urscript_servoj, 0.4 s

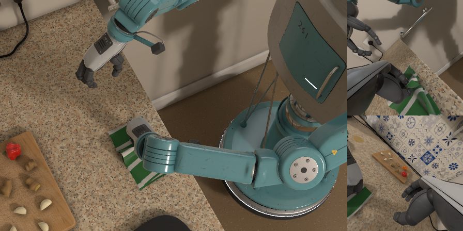R joints 59 14 -27 94 20 -101 27, 603 -166 1032, 0 0 -100, 100 0 0, 42, tips 15 18 124, 21 75 125, 4 75 125. L joints 72 3 -54 47 80 -73 -56, 579 -14 923, 1 -2 -100, -5 100 -2, 0, tips 16 -41 122, 20 -56 124, 4 -56 123. Torso joints 316. Camera 788 434 2094, -24 -37 -90, -88 47 4
servoj([1.0329, 0.2450, -0.4682, 1.6324, 0.3414, -1.7588, 0.4791]) # right
rq_move(145) # right
set_thumb([0.015, 0.018, 0.124]) # right
set_index([0.021, 0.075, 0.125]) # right
set_middle([0.004, 0.075, 0.125]) # right
servoj([1.2619, 0.0529, -0.9349, 0.8284, 1.3879, -1.2769, -0.9821]) # left
rq_move(254) # left
set_thumb([0.016, -0.041, 0.122]) # left
set_index([0.020, -0.056, 0.124]) # left
set_middle([0.004, -0.056, 0.123]) # left
set_torso([0.316])

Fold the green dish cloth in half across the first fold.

rq_move(144) # right
set_thumb([0.015, 0.019, 0.124]) # right
set_middle([0.004, 0.076, 0.126]) # right
servoj([1.2533, 0.0564, -0.7905, 0.9086, 1.5007, -1.2541, -0.9840]) # left
rq_move(255) # left
set_thumb([0.017, -0.048, 0.119]) # left
set_index([0.020, -0.051, 0.122]) # left
set_middle([0.004, -0.054, 0.123]) # left
